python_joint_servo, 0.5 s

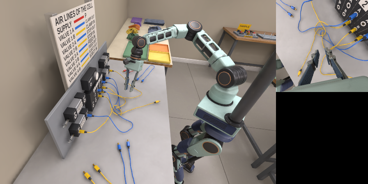R joints 25 67 80 95 -54 64 -44, 496 277 120, -8 32 -94, 97 26 0, 25. Torso joints 388. Base. Camera 3 850 692, 46 -63 -62, -76 -64 8
arm.servo_j([0.444, 1.170, 1.398, 1.656, -0.944, 1.125, -0.769])
arm.gripper.move(0.025)
torso.move(0.388)
base.move(0.000, 0.000, 0.000)

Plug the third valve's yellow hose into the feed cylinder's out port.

arm.servo_j([0.440, 1.247, 1.462, 1.637, -0.942, 1.386, -1.376])
